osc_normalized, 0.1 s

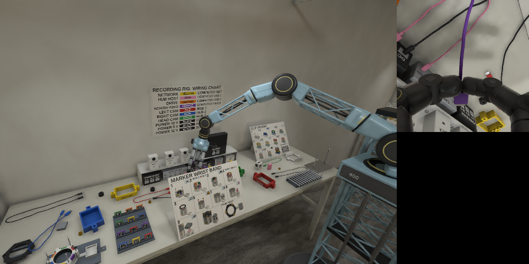R 583 -709 973, 22 0 -98, 56 82 13, 0, tips 0 -13 158, 30 98 175, 0 8 160, -30 99 175. Base. Camera 1077 231 1636, -43 -81 -39, -89 45 5

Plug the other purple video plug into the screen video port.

[-0.145, -0.033, 0.006, -0.011, -0.005, -0.134, 1.00, 0.000, 0.000, 0.000, 0.000, 0.000, 0.000, 0.000, 0.000, 0.000, 0.000, 0.000, 0.000, 0.000, 0.000, 0.000]
